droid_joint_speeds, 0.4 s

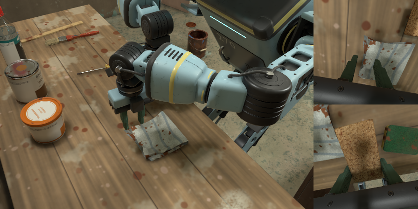R joints 140 17 -98 107 -76 82 -92, 436 -16 84, 0 0 -100, 1 -100 0, 61. L joints 131 20 -93 80 96 -91 -33, 580 85 75, 0 1 -100, -100 7 0, 37. Torso joints 306. Camera 824 600 672, -39 -62 -68, -85 53 0

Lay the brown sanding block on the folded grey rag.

[0.01, 0.05, 0.00, 0.07, 0.00, 0.00, 0.02, 0.53, -0.04, -0.08, 0.00, -0.04, -0.03, 0.00, -0.17, 0.70, 0.000]
